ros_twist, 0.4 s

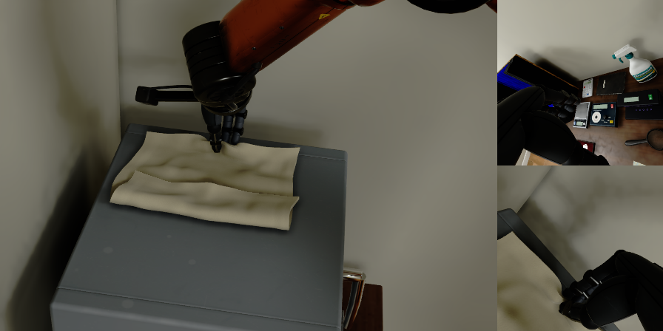R 199 -728 330, -5 -4 -100, -71 -70 6, 2, tips 12 24 104, 18 38 104, 3 39 105, -10 38 102. L 497 -14 496, 0 0 -100, -100 0 0, 81, tips 13 10 103, 18 -89 104, 3 -89 105, -11 -90 102. Camera 723 -61 935, -52 -60 -61, -79 61 7

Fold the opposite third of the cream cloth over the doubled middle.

right_twist: {linear: {x: 0.072, y: 0.069, z: 0.038}, angular: {x: -0.23, y: 0.24, z: 0.00}}
right_gripper: {position: 0.000}
right_thumb: {thumb_x: -0.001, thumb_y: 0.006, thumb_z: -0.002}
right_index: {index_x: -0.001, index_y: -0.003, index_z: -0.001}
right_middle: {middle_x: -0.001, middle_y: -0.004, middle_z: -0.001}
right_ring: {ring_x: 0.000, ring_y: 0.000, ring_z: 0.000}
left_twist: {linear: {x: 0.000, y: 0.000, z: 0.000}, angular: {x: 0.00, y: 0.00, z: 0.00}}
left_gripper: {position: 0.081}
left_thumb: {thumb_x: 0.000, thumb_y: 0.000, thumb_z: 0.000}
left_index: {index_x: 0.000, index_y: 0.000, index_z: 0.000}
left_middle: {middle_x: 0.000, middle_y: 0.000, middle_z: 0.000}
left_ring: {ring_x: 0.000, ring_y: 0.000, ring_z: 0.000}
